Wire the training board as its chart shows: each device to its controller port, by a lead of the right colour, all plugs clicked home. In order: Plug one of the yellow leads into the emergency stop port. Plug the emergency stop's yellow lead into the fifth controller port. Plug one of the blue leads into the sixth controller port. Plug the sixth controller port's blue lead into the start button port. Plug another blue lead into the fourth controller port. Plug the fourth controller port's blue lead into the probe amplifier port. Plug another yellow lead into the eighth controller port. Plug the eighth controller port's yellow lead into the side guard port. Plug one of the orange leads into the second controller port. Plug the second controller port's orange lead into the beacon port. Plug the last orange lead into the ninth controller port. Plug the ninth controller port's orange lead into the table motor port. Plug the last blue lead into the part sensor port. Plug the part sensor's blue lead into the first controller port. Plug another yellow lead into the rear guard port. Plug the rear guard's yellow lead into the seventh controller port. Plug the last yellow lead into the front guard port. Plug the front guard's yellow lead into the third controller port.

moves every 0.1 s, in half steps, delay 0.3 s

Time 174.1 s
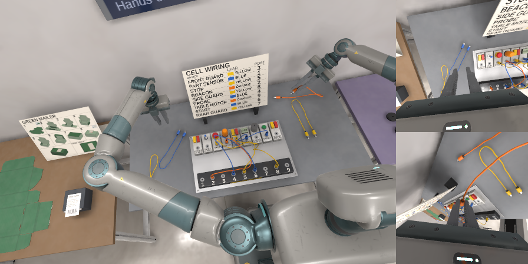C562 R583738420435574481562537431014e674680362 L421722379500600500599500513027e400654296

R529466395544454516500
R532472393544454516500
R532480391544454516500
R532486389545454514500
R532492389545454514500
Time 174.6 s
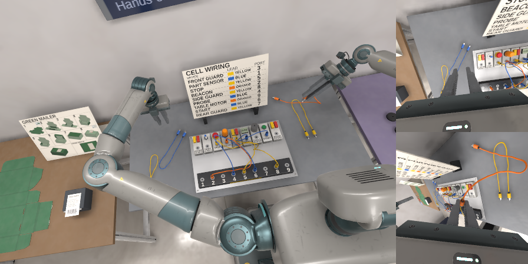C562 R588727400433573483574561472014e692678348 L421722379500600500599500513027e400653296

R530496389545454514500
R532500389547454514500
R530504389547454514500
R530508389547454512500
R528512391545454512500
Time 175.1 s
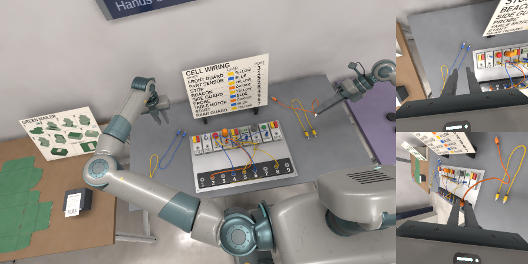C562 R595724377432571485569570519014e706679331 L421722379500600500599500513027e400653296

R529518399545456512500
R528524409547456512500
R527534431547456512500
R522544456547456512500
R498554486547456512500
